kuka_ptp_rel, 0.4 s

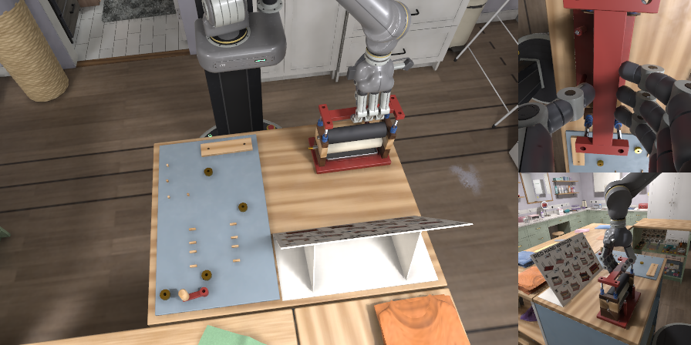R joints -12 24 37 103 -36 70 35, 450 346 225, 0 0 -100, 100 1 0, 24, tips 0 -23 174, 30 24 177, 0 24 177, -30 24 177. Torso joints 806. Base. Camera 1158 -5 1055, -54 4 -84, 13 99 -4

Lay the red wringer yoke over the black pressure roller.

PTP_REL {A1 -1.02, A2 2.03, A3 -0.81, A4 -1.49, A5 -1.36, A6 1.86, A7 -0.25}
GRIP(9.2)
